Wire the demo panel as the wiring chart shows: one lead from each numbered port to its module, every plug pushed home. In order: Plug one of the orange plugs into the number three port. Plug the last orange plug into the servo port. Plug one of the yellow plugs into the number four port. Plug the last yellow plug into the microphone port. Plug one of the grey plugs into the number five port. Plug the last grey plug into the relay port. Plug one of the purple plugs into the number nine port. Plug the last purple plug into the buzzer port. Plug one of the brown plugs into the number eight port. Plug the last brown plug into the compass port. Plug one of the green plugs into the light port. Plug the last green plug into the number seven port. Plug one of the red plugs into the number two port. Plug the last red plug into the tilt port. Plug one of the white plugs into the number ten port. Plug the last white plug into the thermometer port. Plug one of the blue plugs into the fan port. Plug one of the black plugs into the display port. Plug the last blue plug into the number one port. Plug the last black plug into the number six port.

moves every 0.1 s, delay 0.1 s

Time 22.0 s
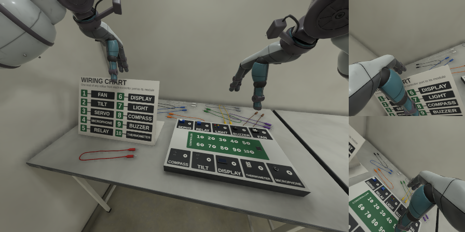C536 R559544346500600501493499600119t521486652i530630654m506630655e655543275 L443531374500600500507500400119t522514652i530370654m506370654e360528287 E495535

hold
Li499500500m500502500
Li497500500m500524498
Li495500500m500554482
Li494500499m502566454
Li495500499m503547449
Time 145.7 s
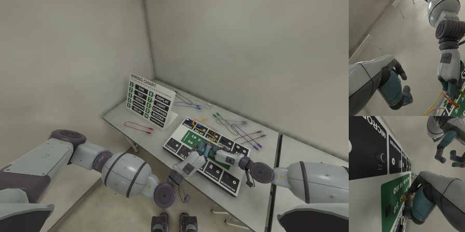C551 R561668326499559581401488508000t523544633i527569636m509556579e667566238 L529630312538533586447584491009t524463633i526420635m508446593e387611302 E500551

R500509501
R500509500
R500509500
R500507500
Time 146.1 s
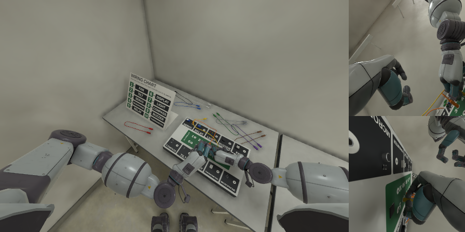C551 R561670326499559581401488508000t521544633i527569636m509556579e666567238 L530630312538533586447584491009t524463633i526420635m508446593e387611302 E500551

R500508501
R500508501
hold
R500504500
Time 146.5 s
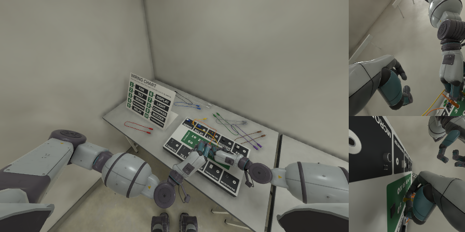C551 R561671326499559581401488508000t520545632i527569636m509556579e666568239 L530630312538533586447584491009t524463633i526420635m508446593e387611302 E500551

R500501499
R500500499
hold
hold
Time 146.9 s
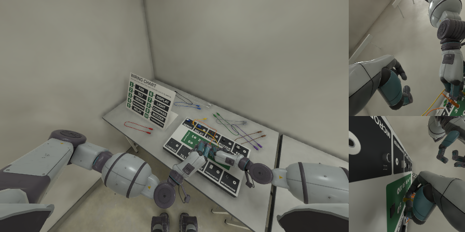C551 R561670325499559581401488508000t520545633i527569637m509556579e666567238 L530630312538533586447584491009t524463633i526420635m508446593e387611302 E500551

hold
hold
Rt504514493i503485491
Rt501505498i501495497
Rt499500500i499500500
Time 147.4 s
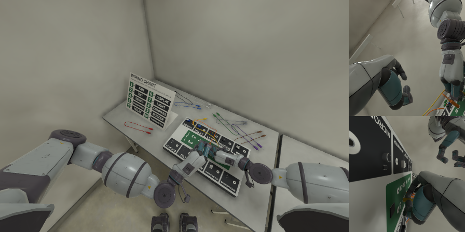C551 R561670326499559581401488508000t521544633i529569637m509556579e666567238 L529630312538533586447584491009t524463633i526420635m508446593e387611302 E500551

Rt500499500i499501500
Ri499501500
Rt501499500i500501500
Rt500497500i499503500
Rt501493501i499508499m500499504
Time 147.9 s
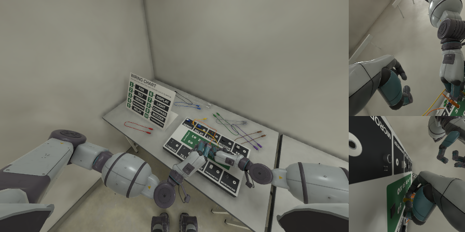C551 R561670325499559581401488508001t521543633i527571637m509556579e666567238 L529630312538533586447584491009t524463633i526420635m508446593e387611302 E500551

Rt502494500m500498508
Rt503498500i500503499m500498509
R500499499t502501500m500500508 L501501502499500500500
R500495494t501503500m500500506 L504501512494500502500
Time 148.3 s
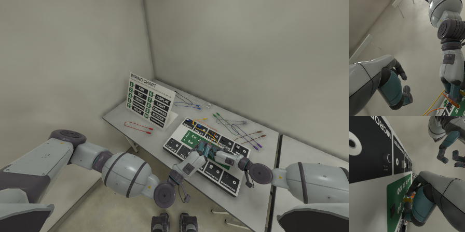C551 R561670326499559581401488508008t523537633i526578636m509554588e666567238 L530630312538533586447584491009t524463633i526420635m508446593e387611302 E500551

R500488487 L507501523489501504500e500485512
R500477484 L508501528487501505500e501480516
R500467485 L507502526486501505500e501481516
R500456490 L506502522485500504500e502483515
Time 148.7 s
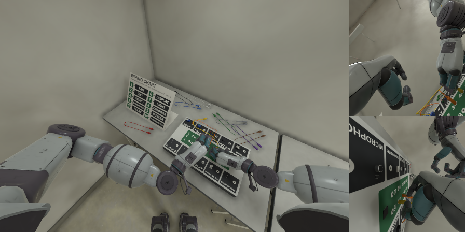C551 R561664321499559581401488508005t524540633i526577636m509554592e667563235 L532632321536547580443579480009t524463633i526420635m508446593e388606306 E500551

R503450494 L506501521485500504500
R516452494 L506500520486499504500
R531461491 L505501520486499503500
R544472489m500500501 L505501518486499503500e505483514
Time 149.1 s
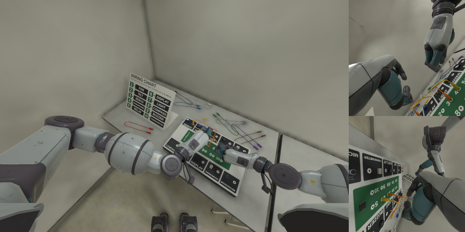C551 R565645317499559581401488508005t524540633i526577636m509554592e670547227 L535633329533565569439570464009t524463633i526420635m508446593e389599312 E500551

R549481487e497450464 L505500517486498502500e506481515
R553489486 L505501517486498502500
R555492486501499500500 L505501517486497502500
R556496485 L505501517487497501500
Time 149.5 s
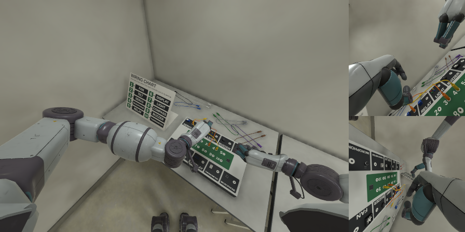C551 R585637312499559581401488508005t524540633i526577636m509554593e669526214 L537634336529578556437560450009t524463633i526420635m508446593e391593317 E500551

R555497485 L505501517487497501500
R555497486 L505501517487496501500e507485511
R556498485 L505500516487496500500e508486511
R556499485 L504501515487495500500e507489510
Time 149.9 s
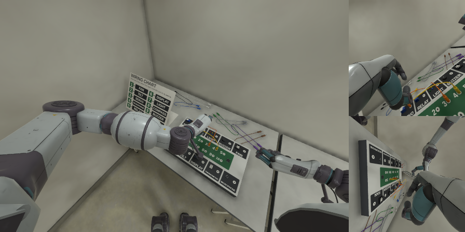C551 R608636306498559581401488507005t524540633i526577636m509554593e666509210 L539635343526587542440548436009t524463633i526420635m508446593e394588321 E500551

R555499485e494482500 L504502515487495500500e507492508
R550498488e496487499 L504501516488494499500e508492507
R542498489e497491499 L504501515489494499500
R526500493 L504503514489494499500
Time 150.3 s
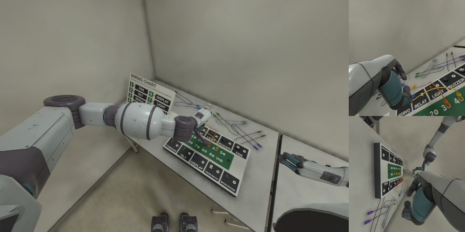C551 R629635300498559581401487507005t524540633i526577636m509554593e663501210 L540636348524593527445536424009t524463633i526420635m508446593e397584325 E500551

L504502515489493499500
L504501515490493498500
L503502515490492498500
L503502514491492498500
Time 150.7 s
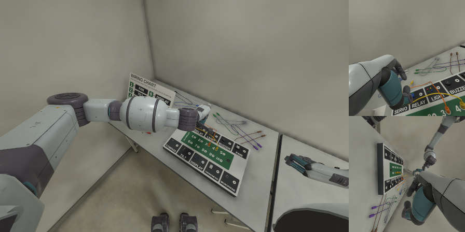C551 R633635298499559581401488507005t524540633i526577636m509554593e662499210 L542637353524596515453525415009t524463633i526420635m508446593e400583327 E500551

L504502514491492498500e508500504
L504502514491492497500e509501503
L504503514492491497500e508503502
L503504514493490497500e509505501
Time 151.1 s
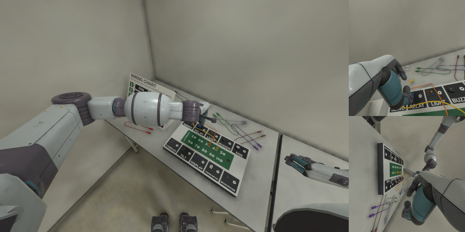C551 R633635298499559581401488507005t524540633i526577636m509554593e662499210 L544638359526597505465514408009t524463633i526420635m508446593e403583328 E500551

R500500500 L504503513493490497500
L504503513493490497500
L504503514494490497500
L503504514495490497500
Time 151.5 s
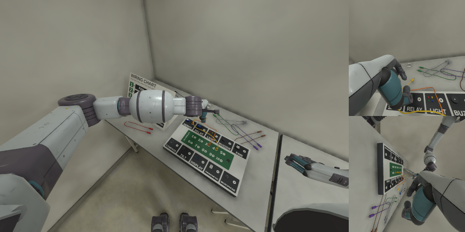C551 R633635298499559581401488508005t524540633i526577636m509554593e662499210 L546640364530595498479505402009t524463633i526420635m508446593e407585328 E500551

L503505514495489497500
L504505513496489496500
L504505513497489496500e510508500
L504505513497489496500
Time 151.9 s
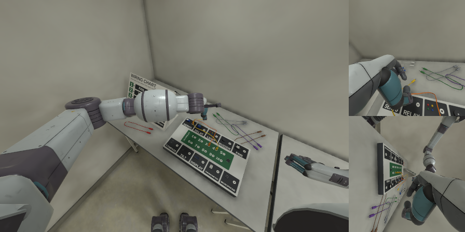C551 R633635298499559581401488508005t524540633i526577636m509554593e662499210 L547641370535594497494499400009t524463633i526420635m508446593e411589328 E500551

L504506513497488497500
L504508513498488497500
L504508513499488496500
L503509512500488496500
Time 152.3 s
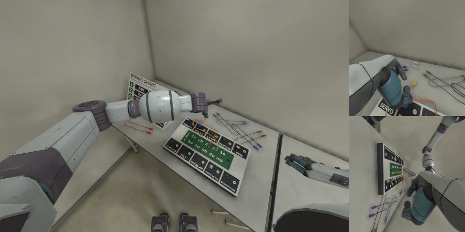C551 R633635298499559581401488508005t524540633i526577636m509554593e662499210 L549644375540592499510494401009t524463633i526420635m508446593e415593327 E500551

L503511510500488497500
L504513510501488497500e513512496
L503514510501487497500e513512495
L503515508502488497500e513514494
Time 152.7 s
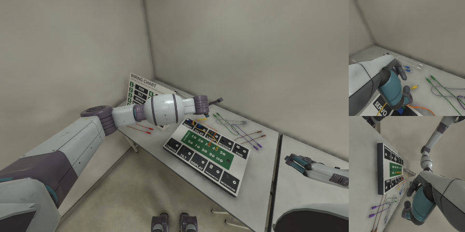C551 R633635298499559581401488508005t524540633i526577636m509554593e662499210 L551648380544589506526493404009t524463633i526420635m508446593e420599325 E500551

L503517507502488497500e513517493
L502520505503487497500e513518492
L502520503504487497500
L501521501504488497500
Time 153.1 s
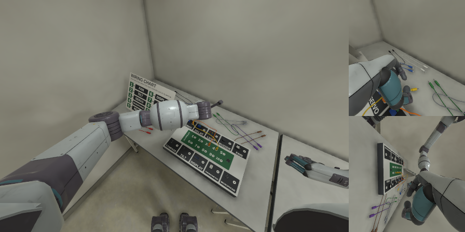C551 R633635298499559581401488508005t524540633i526577636m509554593e662499210 L552655383547587516543494410009t524463633i526420635m508446593e425605323 E500551

L500523501505488497500
L501525500505488498500e515519488
L500528499506488498500e516518488
L501530499505490499500e514516489
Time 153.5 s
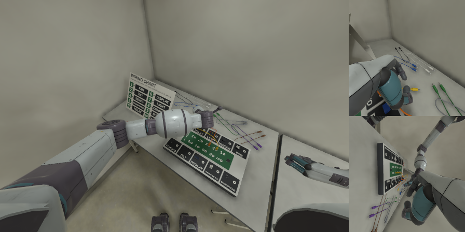C551 R633635298499559581401488508005t524540633i526577636m509554593e663499210 L552665384546584529557497418009t524463633i526420635m508446593e431613318 E500551

L500531498503494500500
L500521500502497500500
L500511500
L500503500
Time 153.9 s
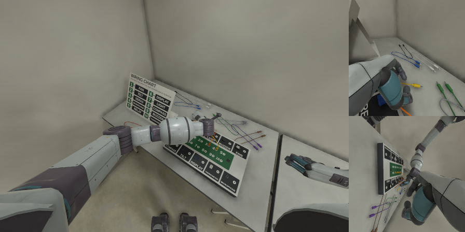C551 R633635298499559581401488508005t524540633i526577636m509554593e662499210 L552675384544582536563500423009t524463633i526420635m508446593e435619313 E500551

hold
hold
hold
hold
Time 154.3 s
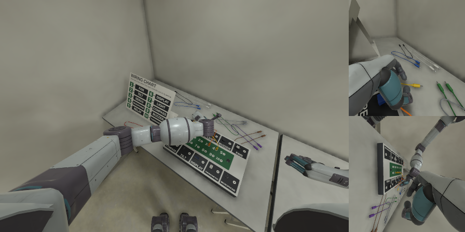C551 R633635298499559581401488507005t524540633i526577636m509554593e662499210 L552675384544582536563500423009t524463633i526420635m508446593e435619313 E500551

L506504509500506500500
L511508518500513500500
L513511522500516500500e497487510
L512512519500516499500e497488510
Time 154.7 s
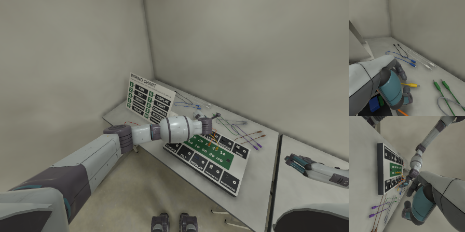C551 R633635298499559581401488508005t524540633i526577636m509554593e662499210 L555678389548582531554500416009t524463633i526420635m508446593e436618314 E500551

L508514513500511499500e499494505
L504516506500506499500e501500500
L502514501
L500511501
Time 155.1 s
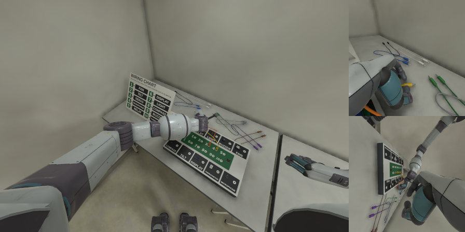C551 R633635298499559581401488508005t524540633i526577636m509554593e662499210 L559684393552582524543500410009t524463633i526420635m508446593e436615317 E500551

L499508500
Lt499501501
Li500501500
Lt499499500i500503499m500500497
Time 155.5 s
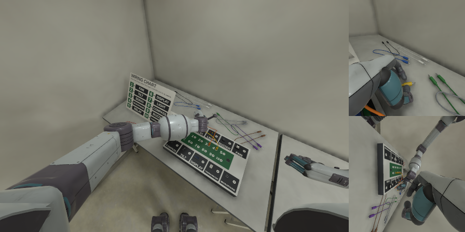C551 R633635299499559581401488507005t524540633i526577636m509554593e663500210 L559684393552582524542500409008t526462632i527421635m508446593e436616317 E500551

Lt499496499i500505499m500501496
L500507501m500500496
Lm500500496
Lt498499501m500500496
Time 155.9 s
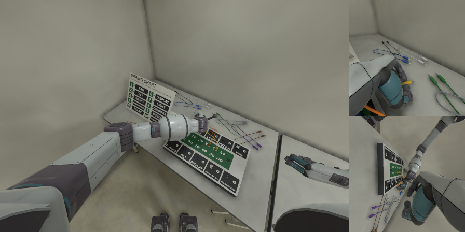C551 R633635298499559581401488507005t524540633i526577636m509554593e663499210 L559685393552582524542500409003t526459631i527425633m508446589e436616317 E500551

Lt498501501i500499501m500500496
Lt498501502i500499502m500500496
Lt498500501i500500501m500499499
Lt498496500i500504500
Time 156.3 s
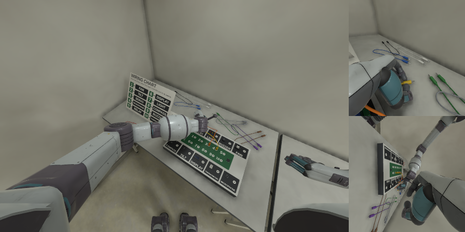C551 R633635298499559581401488507005t524540633i526577636m509554593e663499210 L559685393552582524542500409002t526458631i527426633m508446583e436616317 E500551

Lt499492498i501507498m500499499
Li501507498m500500497
L499504502t499493498i501506498m500500496
L499500502i501506498
